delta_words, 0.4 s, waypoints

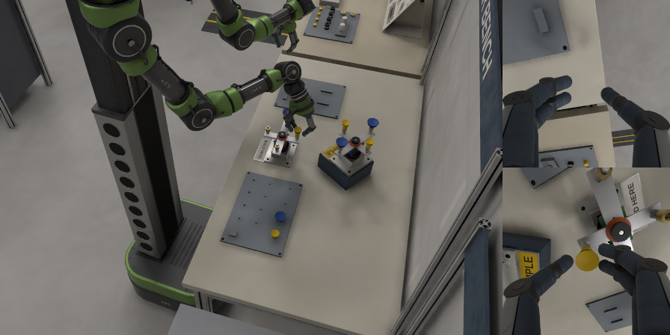R 177 1226 1218, -1 100 2, -80 -2 60, 31, tips 0 -25 145, 12 23 146, -12 23 147. L 151 1253 1748, -1 100 0, -84 -1 55, 36, tips 0 27 145, 12 -26 147, -12 -26 146. Base. Camera 1374, 1 76 65, 100 -1 0

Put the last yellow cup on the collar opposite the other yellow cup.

R left 1 up 11 near 1 tipaway 0 open 7t500496501i500505500m500505500 L right 10 down 2 ccw 3 tipright 2 open 5t500504500i500495500m500496500 B500500500
